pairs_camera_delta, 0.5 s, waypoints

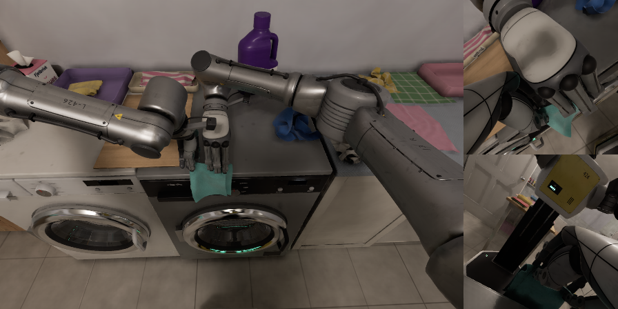R -28 33 610, 0 88 48, 0 48 -88, 0, tips 18 46 133, 25 61 135, 7 60 135, -11 55 131. L -109 30 609, 0 88 48, 0 48 -88, 0, tips 18 -46 133, 26 -62 136, 6 -59 135, -11 -55 131. Base. Head 0 49. Camera 549, 0 -66 -76

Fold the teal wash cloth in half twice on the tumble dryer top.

R: position x=+0 y=-7 z=+20 rotation rx=+0.4 ry=+0.0 rz=-0.1 thumb thumb_x=+1 thumb_y=+15 thumb_z=-6 index index_x=-2 index_y=-11 index_z=-4 middle middle_x=+0 middle_y=-6 middle_z=-3 ring ring_x=+0 ring_y=+0 ring_z=+0 | L: position x=+0 y=-5 z=+21 rotation rx=+0.1 ry=-0.4 rz=-0.1 thumb thumb_x=+1 thumb_y=-14 thumb_z=-6 index index_x=-3 index_y=+13 index_z=-5 middle middle_x=+0 middle_y=+5 middle_z=-2 ring ring_x=+0 ring_y=+0 ring_z=+0 | base forward=+0 left=+0 turn_left=+0.0
